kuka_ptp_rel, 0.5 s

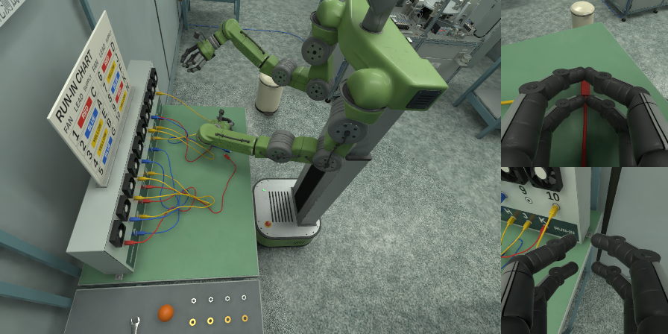R joints 33 -22 96 39 69 -91 69, 618 -345 217, 78 28 -56, 34 -94 0, 15, tips 18 -16 147, 18 15 147, -18 16 146, -18 -16 147. L joints -21 -1 65 20 93 -109 28, 429 -163 27, -35 -78 -53, -91 41 0, 0, tips 18 4 145, 18 -5 145, -18 -6 146, -18 9 146. Torso joints 700. Base. Camera 472 711 941, -13 -55 -82, -99 7 11

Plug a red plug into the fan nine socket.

R: PTP_REL {A1 0.06, A2 -0.29, A3 0.25, A4 0.22, A5 0.09, A6 -0.16, A7 0.12}
R: GRIP(14.9)
L: PTP_REL {A1 -0.25, A2 -7.32, A3 9.63, A4 5.37, A5 -3.41, A6 1.74, A7 9.67}
